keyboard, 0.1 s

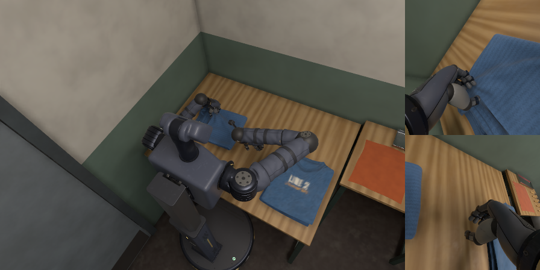R 56 1315 765, -13 99 -6, 88 14 44, 26, tips 15 26 124, 21 67 126, 5 68 125, -13 68 121, -28 70 109. L -151 1369 1060, -19 98 -5, -71 -17 -68, 27, tips 15 -26 124, 21 -67 125, 4 -68 125, -12 -68 122, -28 -70 110. Base. Camera 2243, -14 83 55, 99 16 0

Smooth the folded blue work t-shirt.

R> x1 L> r5 s9 i1 q5 l3
